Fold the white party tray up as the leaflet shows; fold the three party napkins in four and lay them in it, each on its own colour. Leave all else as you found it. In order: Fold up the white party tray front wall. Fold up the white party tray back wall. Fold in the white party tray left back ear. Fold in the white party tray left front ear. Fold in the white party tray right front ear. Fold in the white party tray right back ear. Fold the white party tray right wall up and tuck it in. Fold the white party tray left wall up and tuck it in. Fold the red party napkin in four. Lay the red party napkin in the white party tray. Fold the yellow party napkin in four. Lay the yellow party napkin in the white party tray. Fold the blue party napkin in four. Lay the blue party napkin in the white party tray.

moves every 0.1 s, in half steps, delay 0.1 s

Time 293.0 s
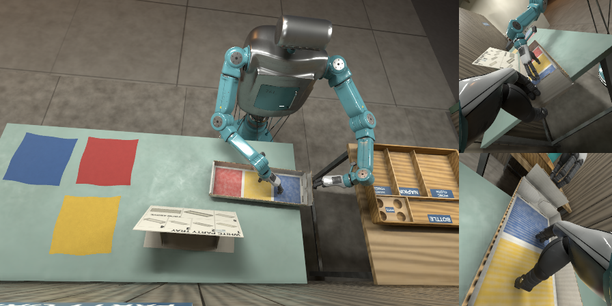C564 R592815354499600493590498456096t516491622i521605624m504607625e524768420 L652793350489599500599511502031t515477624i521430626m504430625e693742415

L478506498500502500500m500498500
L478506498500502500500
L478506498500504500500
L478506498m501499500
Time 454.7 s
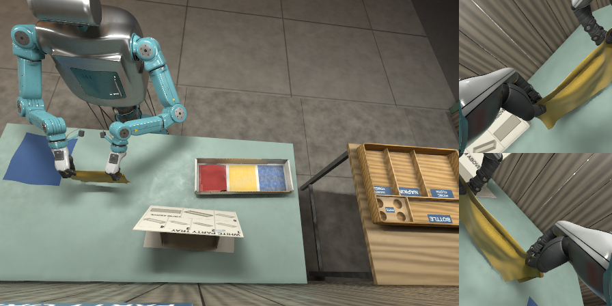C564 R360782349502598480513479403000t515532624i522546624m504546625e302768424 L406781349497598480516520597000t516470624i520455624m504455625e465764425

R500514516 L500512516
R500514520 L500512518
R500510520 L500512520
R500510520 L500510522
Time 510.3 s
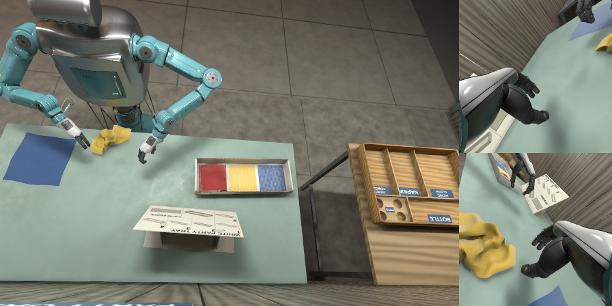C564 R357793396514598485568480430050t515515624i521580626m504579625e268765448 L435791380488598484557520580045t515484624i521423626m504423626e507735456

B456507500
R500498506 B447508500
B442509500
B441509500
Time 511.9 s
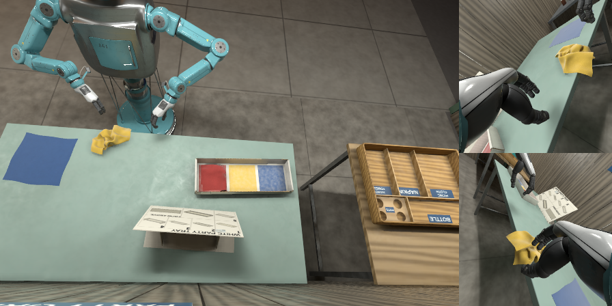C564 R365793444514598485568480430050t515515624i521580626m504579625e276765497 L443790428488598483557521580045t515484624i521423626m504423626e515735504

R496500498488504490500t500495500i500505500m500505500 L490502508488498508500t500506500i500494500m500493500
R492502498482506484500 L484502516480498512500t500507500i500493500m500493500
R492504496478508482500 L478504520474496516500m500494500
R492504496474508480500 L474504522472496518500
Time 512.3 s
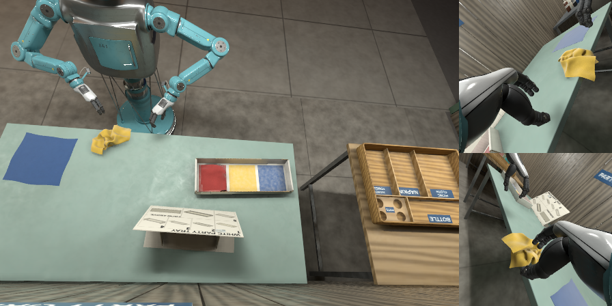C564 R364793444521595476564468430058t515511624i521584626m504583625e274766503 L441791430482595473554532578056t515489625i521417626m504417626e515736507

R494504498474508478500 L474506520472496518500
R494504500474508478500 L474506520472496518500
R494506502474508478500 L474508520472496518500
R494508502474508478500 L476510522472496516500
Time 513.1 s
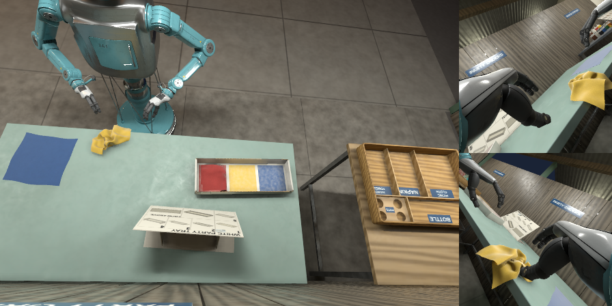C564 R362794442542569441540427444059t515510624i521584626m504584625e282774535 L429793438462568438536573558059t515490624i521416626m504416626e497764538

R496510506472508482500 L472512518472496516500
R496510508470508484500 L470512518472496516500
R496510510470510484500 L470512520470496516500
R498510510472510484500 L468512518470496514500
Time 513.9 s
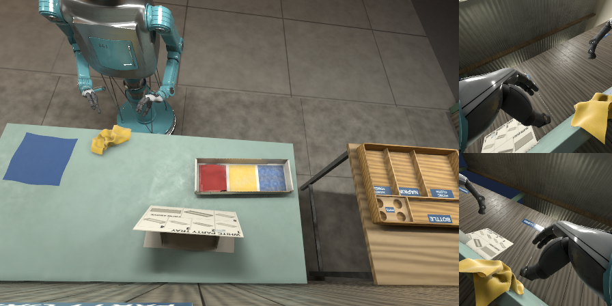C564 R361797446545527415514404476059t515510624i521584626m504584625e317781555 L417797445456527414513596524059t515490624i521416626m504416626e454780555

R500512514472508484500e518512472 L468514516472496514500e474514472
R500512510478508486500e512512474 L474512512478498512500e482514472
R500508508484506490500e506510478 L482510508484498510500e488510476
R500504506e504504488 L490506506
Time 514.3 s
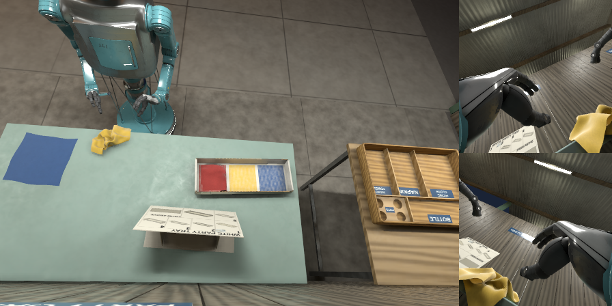C564 R361799448541507409503400494059t515510624i521584626m504584625e321783550 L411799448457506410503600506059t515490624i521416626m504416626e447783550

L496502502496500502500
R500500500
R500500498500500500500
hold
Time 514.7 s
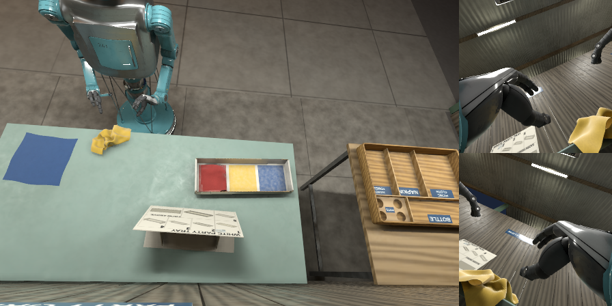C564 R361799449541504409501400496059t515510624i521584626m504584625e322784549 L410799448457503410501600503059t515490624i521416626m504416626e446784548

R500500500
R500504500 L500504502
R500514500e490516498 L500516502e512514502
R498530500e486532496 L500532500502500500500e518530500
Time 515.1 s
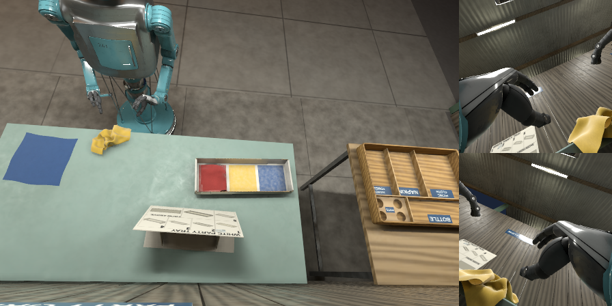C564 R361800449541504409501400496059t515510624i521584626m504584625e322784548 L410799449457503410501600503059t515490624i521416626m504416626e446784548

R500546500e486542494 L500546498e516540496
R500556500e490542488 L498554500e512542490
R500552500e492542490 L500552500e510542490
R500546500e494540494 L500546500e510540494
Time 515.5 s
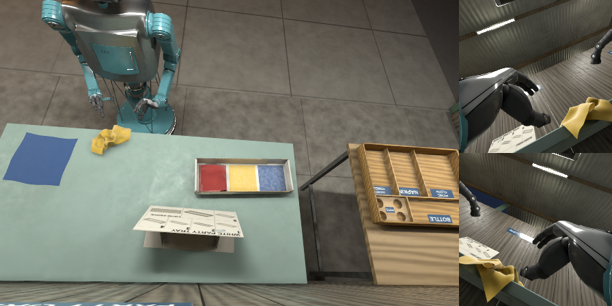C564 R361810449541504409501400496059t515510624i521584626m504584625e319792547 L410810449457504410501600504059t515490624i521416626m504416626e449791546

R500542500e494540496 L500542500e508540496
R500542500e494540496 L500542500e508540496
R500542500e492540496 L500542500e510540496
R500538500e490538496 L500538500e512538496
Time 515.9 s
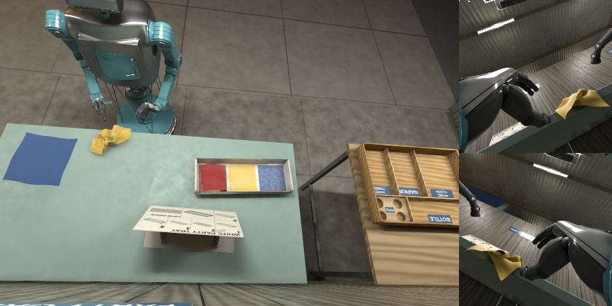C564 R361819449541504409501400496059t515510624i521584626m504584625e318800546 L410819449457504410501600504059t515490624i521416626m504416626e451800545

R500528500e490536500 L500528500e512536500
R500514500e492522502 L500514500e510522502
L500504500498500500500
hold
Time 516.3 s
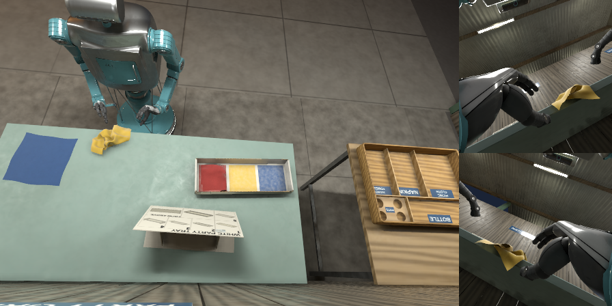C564 R361824449541504409501400496059t515510624i521584626m504584625e316807546 L410824449457504410501600504059t515490624i521416626m504416626e453807545

L500502500
hold
hold
R508502494496500498500t500496500i500504500m500504500 L494500494498500500500
R516504488492502498500t500495500i500505500m500505500e510512472 L488500488494500502500e498510478
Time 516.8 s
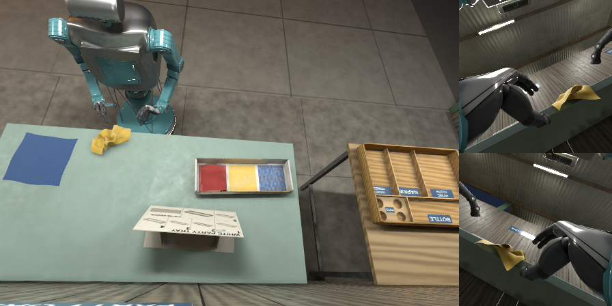C564 R361824449541504409501400496059t515510624i521584626m504584625e316807545 L410824449457503410501600503059t515490624i521416626m504416626e453807544

R522510478488506496500t500495500e514518454 L480502482490498504500e498516462
R526512472486508494500e519522440 L476504476486498506500e493520450
R528510466484506492500e525522434 L474504472486498506500e487520444
R526508466486506494500e529518436 L476502472486498506500e483518446
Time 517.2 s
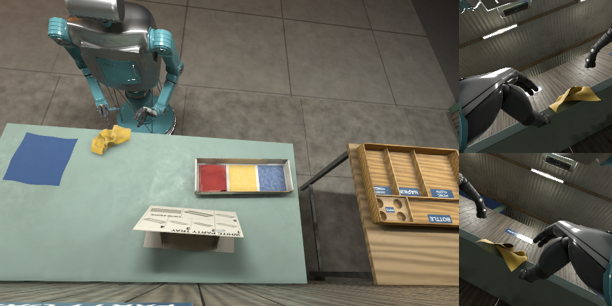C564 R365825445538495407498400505069t515505624i521589626m504589625e319810537 L407824445458496409498600496059t515490624i521416626m504416626e452810537

R524504464492504496500 L478500472e488512454
R522500464 L478500470e496508460
R518498462 L480498468500500500500e498506466
R514498462500500502500 L482496468e492506472
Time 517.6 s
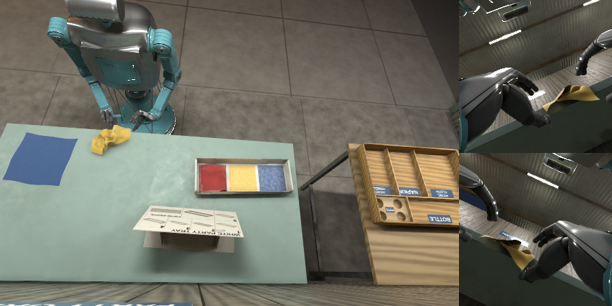C564 R370825437535487407495401512070t515504624i521589626m504589625e325813525 L402824439459488410495599489059t515490624i521416626m504416626e450812527

R510498468 L486494472
R508498478 L492496480
R504500488 L496498490
hold
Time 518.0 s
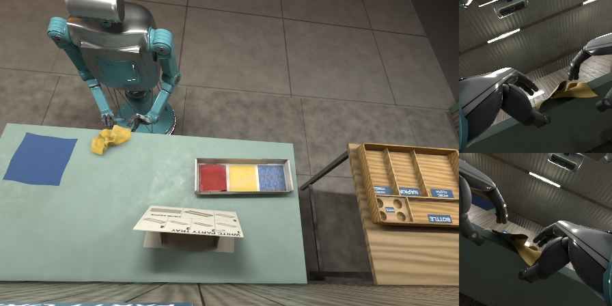C564 R372825431535487407496401512070t515504624i521589626m504589625e327814520 L399823433459488410496599489059t515490624i521416626m504416626e448813523

hold
hold
R500498502t500506500i500496500m500494501 L500498500t500493500i500505500m500506500
R500496504t500511500i500490500m500489501 Lt500488500i500510500m500511500
R502496504t500512500i500489500m500488500 L500496500t500487500i500511500m500512500
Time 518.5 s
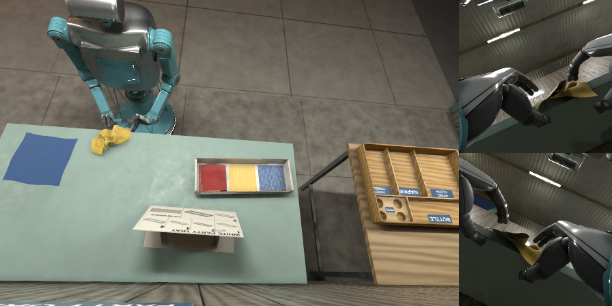C564 R372825430535487407496401512068t515505624i521589626m504588625e327814520 L399822433459489410496599489057t515489625i521417626m504417626e448813522

R502498504t500511500i500489500m500488500 L500496502t500489500i500512500m500512500
R500496504t500510500i500489500m500494500 L502496502t501491499i500507499m500504499
R500496504t500502500i500494500m500495500 Lt500501500i500503500m500502500
Rt500503500i500496500m500497500 L500498500t500501500i500502500m500501500
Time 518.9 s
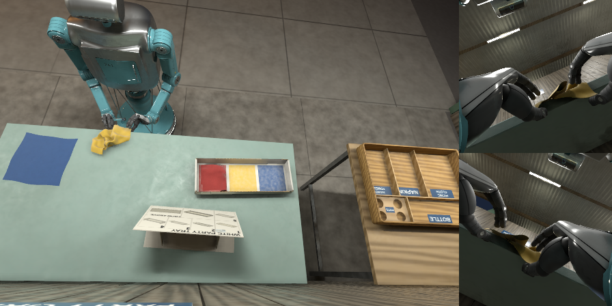C564 R372824431535487407496401512040t515519625i521575626m504573626e327814521 L399822433459489410496599490029t515475624i521431626m504431625e449813523

R500500502i500497499m500498499 Lt501488497i500510498m500506499
Rt500509498i500492498m501496499 Lt500498500i500501500m500502500
Rt500501500i500498500m500499500 Lt501492499i500505499m500503499
Rt500501500i500502500 Lt499505501i500496501m500499500
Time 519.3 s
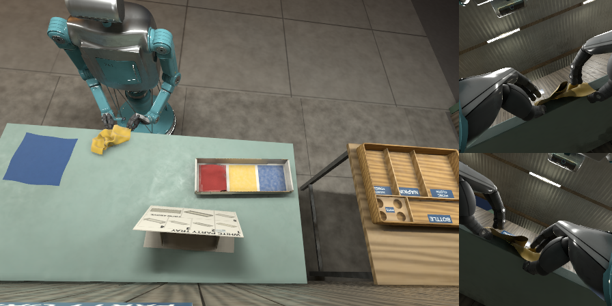C564 R372824431535488407496401512031t515523624i521568625m504570625e327814521 L399821433459489410496599489018t516469623i521437624m504434625e449813523

Rt500498501i500504501
Rm500501500
hold
Li500499500
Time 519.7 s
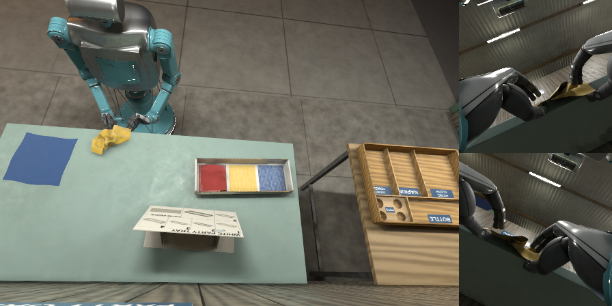C564 R372824431535487407496401512032t515523625i521570626m504570625e327814521 L399821433459489410496599489025t515473624i521433625m504433625e449813523

R500498502t500506500i500494500m500495500 Lt500496500i500505500m500504500
R500498506 L500500502
R500498510t500506500i500494500m500495500 L500498504t500496500i500505500m500504500
R500496512t500505500i500494500m500495500 L500498506t500496501i500506500m500504501
R500496512t500505500i500494500m500495500 Lt500497500i500505500m500504500
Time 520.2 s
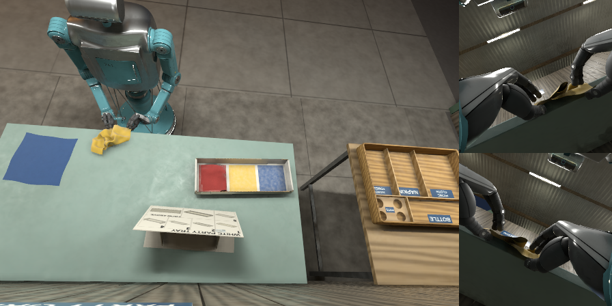C564 R372823433535488407496401512021t515529625i521565626m504566625e326813523 L399821433459489410496599489017t515470624i521438625m504437625e449813524

R500496514t500505500i500494500m500495500 L500500504t500496500i500506500m500505500
R498496510t500505500i500494500m500495500 Lt500495500i500506500m500505500
Rt500505500i500494500m500495500 Li500506500m500505500
Rt500505500i500493500m500495500 Lt500495500i500506499m500505500
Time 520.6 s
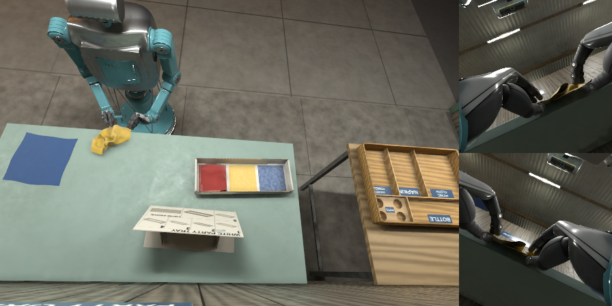C564 R372822435535488407496401512009t516535625i521558626m504560625e326813525 L399821434459489410496599489007t515465624i521444626m504442625e449813524

Rt500505500i500493500m500495500 Lt500495500i500507499m500505500
Rt500505500i500493499m500494500 Lt500494500m500505500
Rt499507499i500494498m500494499 Lt500493500m500505500
Rt500508499m500494499 Lt500495499i500502499
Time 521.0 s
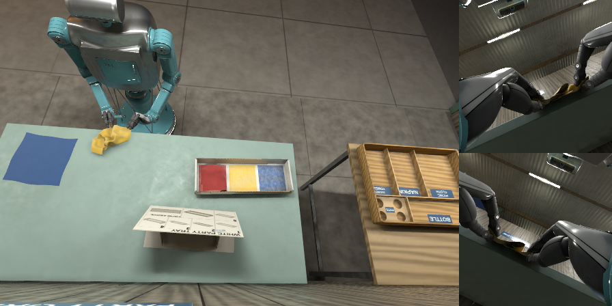C564 R372822435535487407496401512000t515539625i522552626m504553626e325813525 L399821434459489410496599489000t515463625i521448626m504448626e449813524

Rt500506499i499496499m500499500 Lt501489497i499507498m500503499
Rt502512496i498493497m501497499 Lt502483494i499512496m501505497
Rt502518494i498489496m501495498 Lt502479492i498515494m501506496
Rt503521492i498486494m501493497
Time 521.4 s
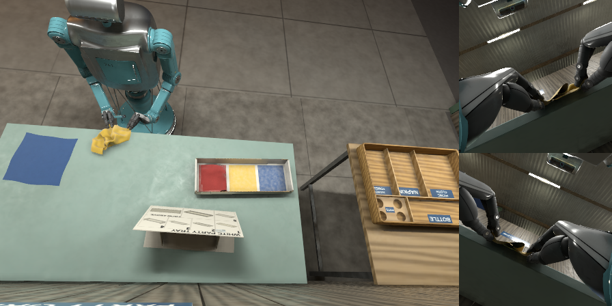C564 R372822435535487407496401512000t514539626i522551626m504551626e325813525 L399821434459489410496599489000t515461626i522448626m504450626e449813524

Rm500494497 Lm500505497
hold
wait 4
R500498500 L502496500
R498486500506498502500 L506484500506500498500
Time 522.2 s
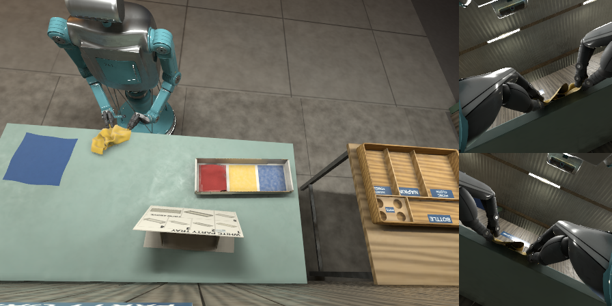C564 R372822435535487407496401512000t514541625i523548625m504550625e326813525 L399821434459489410496599489000t514461625i521448626m504451625e449813524

R494470500512496504500e468496530 L510472498512500496500e532492530
R490452498516494504500e446492539 L514456498520500494500e550486539
R486440494522492506500 L518444496526500494500e549482550
R482434490528492504500 L520436494530502496500e533480554
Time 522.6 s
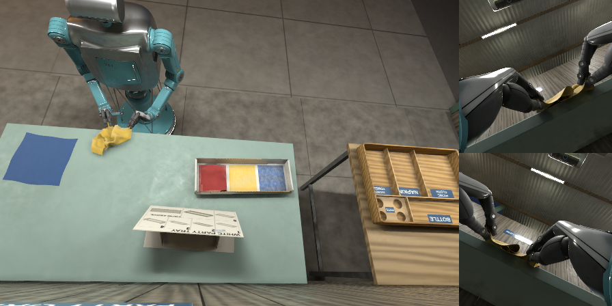C564 R371817435537495407498400504000t514541625i523548625m504550626e319812531 L401816434459497409498600498000t514461625i521448626m504451625e455811530

R480436488530494502500 L522436488530504498500e522482544
R480440480532496500500 L522442478532504500500e516486528
R478444472532496498500 L522448470532502502500e510492512
R478446468532496498500 L520450466532502502500e502500500
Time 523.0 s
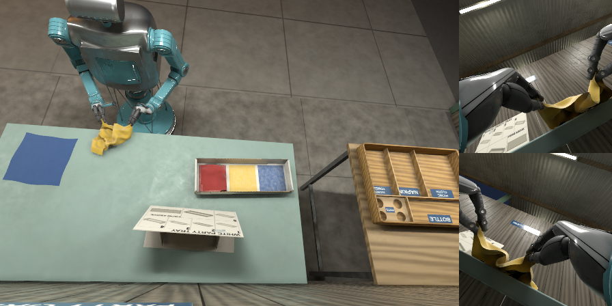C564 R367804432542516410500402483000t514541625i523549625m504550626e312809539 L405804431457519412501598520000t513461625i521448626m504451625e461808539

R480448466534498500500 L520450462532504502500e492506490
R484446464534498500500 L518448462534504502500e480512480
R486446462532498498500 L518446462534502500500e468516466
R486448460532498498500 L512446460532502500500e455522448
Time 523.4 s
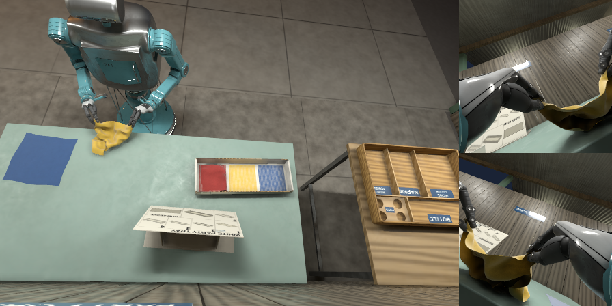C564 R363794425544536418500409459000t514541625i523549625m504550626e313809539 L409794423454538420500590543000t513461625i521448626m504451625e460809537

R486446456534498500500e539520430 L510446456532500500500e461522424
R488446454534498500500e525520402 L508448454534500500500e483518398
R489446450534500500500e505512376 L510450452534500500500e509508374
R491448450536500500500e485500358 L508450452534500502500e529494360
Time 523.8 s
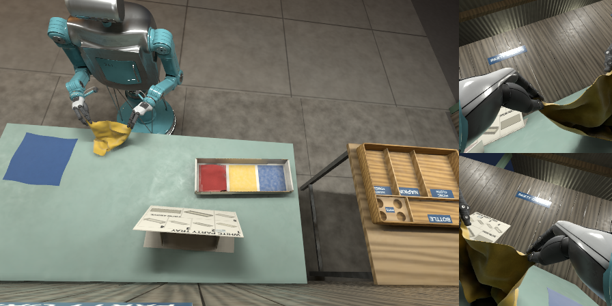C564 R361783416546554429500421439000t514541625i523549625m504550626e320813524 L411783415454556431501578563000t513460625i521448626m504451625e453813521

R492446454536500500500e468484348 L508450454534500500500e537478356
R492448460534500500500e465468352 L506450460534500500500e523466360
R492448468534500500500e469452360 L504448468534500500500e505456368
R494446476534500500500e473440370 L502446476534500500500e507444376
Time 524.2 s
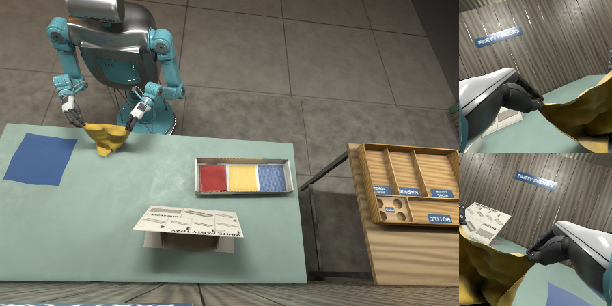C564 R359772407547569445499438421000t514542625i523549625m504550626e315810494 L412773406453571447501560580000t513460625i521448626m504451625e459809492

R496444484534500500500e477428380 L502444482534500500500e515432384
R496444486534500500500e479420390 L504446486534500500500e507426394
R496444488534500500500e481412400 L502444490534500500500e493424404
R496444490534500502500e483408412 L500442492534500500500e497418414
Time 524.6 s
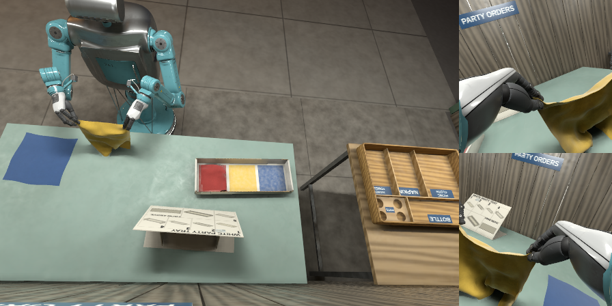C564 R358761404547580463499459409000t514542625i523549625m504550626e310796469 L413762402453581466501539592000t513460625i521448626m504451625e460796467

R496444494534498502500t503518493e487408426 L500444492532500500500e505412426
R498452494528498500500e491424446 L502454494526500498500e509426446
R498464496520500500500e496444464 L502468496518500498500e506446464
R498482498e498470482 L500482498510500500500e504472482
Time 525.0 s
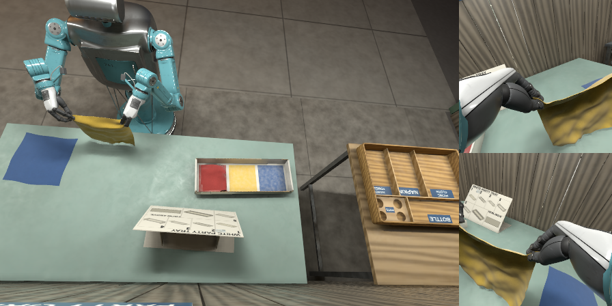C564 R357750403547587483500481402000t514542625i523549625m504551626e307778453 L413751402453587484501518598000t513460625i521448626m504451625e460779452

R500494498
hold
hold
hold
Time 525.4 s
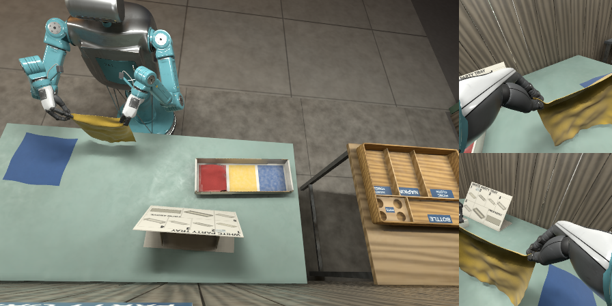C564 R357748403547587487499486401000t514542625i523549625m504551626e307775451 L413749401453588489500513599000t513460625i521448626m504451625e461775449

hold
hold
hold
hold
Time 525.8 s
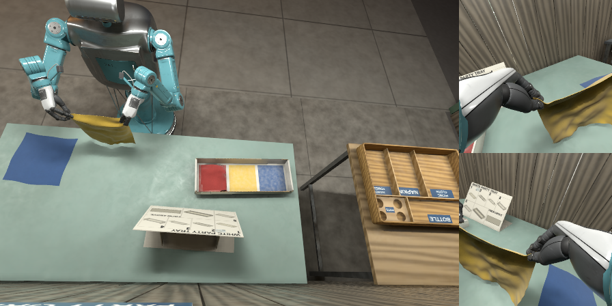C564 R357748403547587487499485401000t514542625i523549625m504551626e307775451 L413748401453588488501513599000t513460625i521448626m504451625e461775450

hold
hold
hold
hold
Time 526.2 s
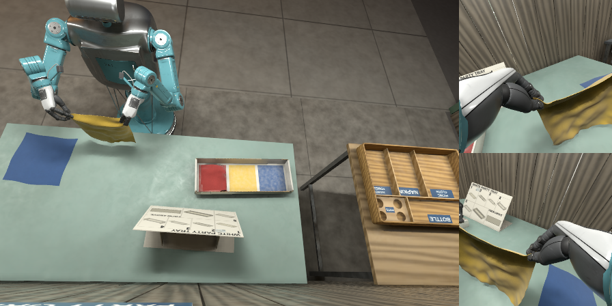C564 R357748403547587487500485401000t514542625i523549625m504551626e307775451 L413749401453588488501514599000t513460625i521448626m504451625e461776450

hold
hold
hold
hold
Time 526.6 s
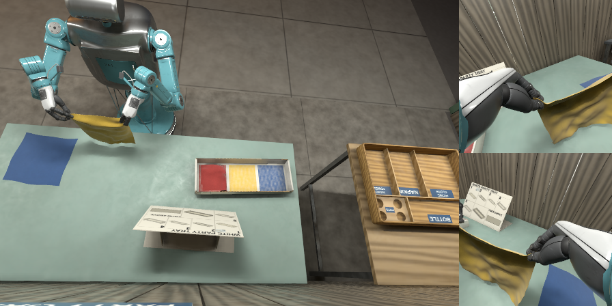C564 R357748403547587487500485401000t514542625i523549625m504551626e307775451 L413749401453588488501514599000t513460625i521448626m504451625e461776450

hold
hold
hold
hold
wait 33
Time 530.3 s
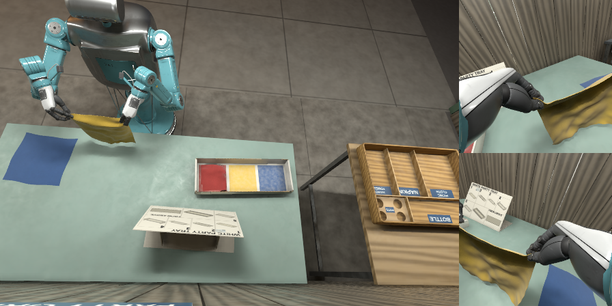C564 R357748403547587487500485401000t514542625i523549625m504551626e307775451 L413749401453588488501514599000t513460625i521448626m504451625e461776450

hold
hold
hold
hold
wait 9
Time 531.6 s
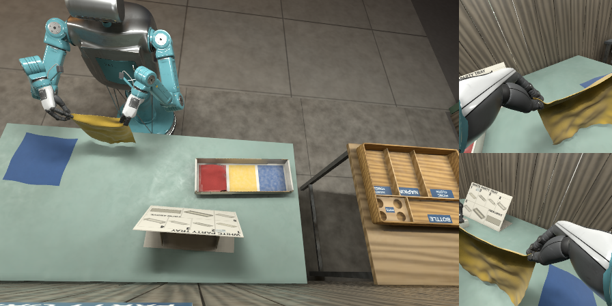C564 R357748403547587487500485401000t514542625i523549625m504551626e307775451 L413749401453588488501514599000t513460625i521448626m504451625e461776450

hold
hold
hold
hold
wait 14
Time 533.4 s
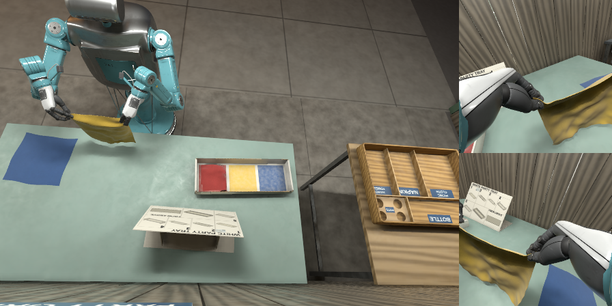C564 R357748403547587487500485401000t514542625i523549625m504551626e307775451 L413749401453588488501514599000t513460625i521448626m504451625e461776450

hold
hold
hold
hold
